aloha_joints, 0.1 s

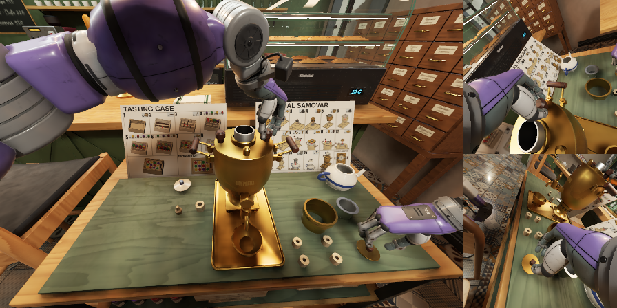R joints 132 111 -112 113 117 -63 -70, 316 -402 69, 0 0 -100, 46 89 0, 28, tips 15 26 124, 23 68 125, 6 68 126, -10 40 66. L joints 136 8 -84 83 87 -67 26, 526 -151 287, 0 1 -100, -60 80 1, 20, tips 15 -29 124, 24 -63 126, 6 -65 125, -10 -41 58. Torso joints 345. Base. Head -8 37. Camera 196 -12 478, 79 -11 -60, -14 -99 0
[2.379, 0.142, -1.460, 1.452, 1.523, -1.161, 0.454, 0.20, 0.015, -0.029, 0.124, 0.024, -0.063, 0.126, 0.006, -0.065, 0.125, -0.010, -0.041, 0.058, 2.302, 1.932, -1.963, 1.980, 2.038, -1.096, -1.229, 0.29, 0.015, 0.026, 0.124, 0.023, 0.068, 0.125, 0.006, 0.068, 0.126, -0.010, 0.040, 0.066, 0.345, 0.000, 0.000, 0.000, -0.139, 0.647]

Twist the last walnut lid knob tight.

[2.307, 0.132, -1.374, 1.331, 1.692, -1.177, -0.005, 0.05, 0.015, -0.036, 0.122, 0.023, -0.060, 0.125, 0.006, -0.062, 0.124, -0.010, -0.041, 0.058, 2.303, 1.933, -1.961, 1.981, 2.037, -1.097, -1.227, 0.29, 0.015, 0.026, 0.124, 0.023, 0.068, 0.126, 0.006, 0.068, 0.126, -0.010, 0.040, 0.066, 0.344, 0.000, 0.000, 0.000, -0.139, 0.647]
